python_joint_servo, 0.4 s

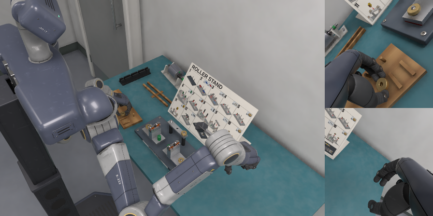R joints 96 70 -49 95 78 -94 -13, 370 -520 368, 0 0 -100, 100 0 0, 37, tips 15 21 124, 24 73 125, 6 73 125, -10 41 66, -22 39 60. L joints 66 -30 -37 110 14 -64 -60, 359 178 31, 0 0 -100, -94 34 0, 23, tips 15 -25 124, 24 -63 125, 7 -64 125, -10 -40 66, -21 -40 59. Torso joints 734. Base. Camera -109 -775 1130, 42 56 -71, 79 -61 0
right.servo_j([1.682, 1.217, -0.856, 1.654, 1.362, -1.642, -0.232])
right.gripper.move(0.037)
right.move_thumb(0.015, 0.021, 0.124)
right.move_index(0.024, 0.073, 0.125)
right.move_middle(0.006, 0.073, 0.125)
right.move_ring(-0.010, 0.041, 0.066)
right.move_little(-0.022, 0.039, 0.060)
left.servo_j([1.156, -0.516, -0.639, 1.919, 0.252, -1.123, -1.054])
left.gripper.move(0.023)
left.move_thumb(0.015, -0.025, 0.124)
left.move_index(0.024, -0.063, 0.125)
left.move_middle(0.007, -0.064, 0.125)
left.move_ring(-0.010, -0.040, 0.066)
left.move_little(-0.021, -0.040, 0.059)
torso.move(0.734)
base.move(0.000, 0.000, 0.000)

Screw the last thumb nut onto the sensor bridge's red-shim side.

right.move_middle(0.007, 0.072, 0.125)
right.move_little(-0.021, 0.039, 0.060)
left.servo_j([1.155, -0.516, -0.643, 1.931, 0.247, -1.133, -1.046])
left.gripper.move(0.006)
left.move_thumb(0.016, -0.037, 0.122)
left.move_index(0.022, -0.059, 0.123)
left.move_middle(0.006, -0.057, 0.122)
left.move_ring(-0.010, -0.040, 0.061)
left.move_little(-0.020, -0.040, 0.056)
